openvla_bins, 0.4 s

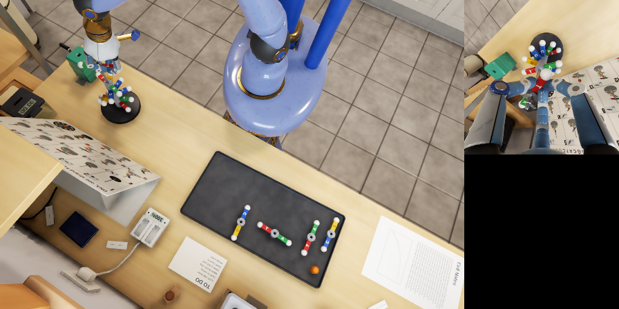R -368 -257 863, -26 29 92, -5 95 -32, 8, tips 0 -18 145, 8 6 143, -5 6 142. Base. Camera 961, 6 -38 -92

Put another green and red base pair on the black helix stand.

126 143 165 128 128 128 0 128 128 128 128 128 128 128 128 128 128 128 128
